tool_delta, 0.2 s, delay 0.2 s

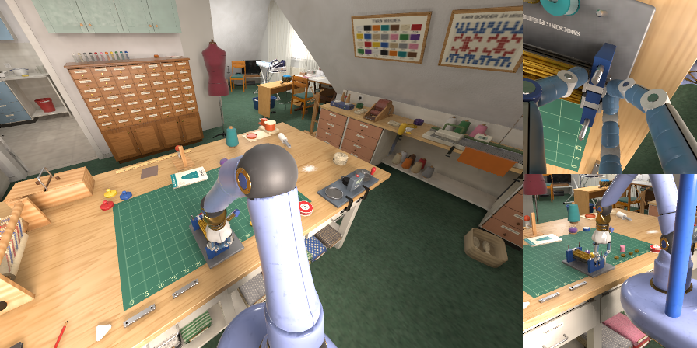R -156 667 439, -4 99 12, 35 13 -93, 16, tips 0 -34 146, 4 2 146, -8 6 146. Camera 750, 0 60 80, 100 0 0

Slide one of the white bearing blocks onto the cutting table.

R500499498500500500484t500503499i495497497m505496497
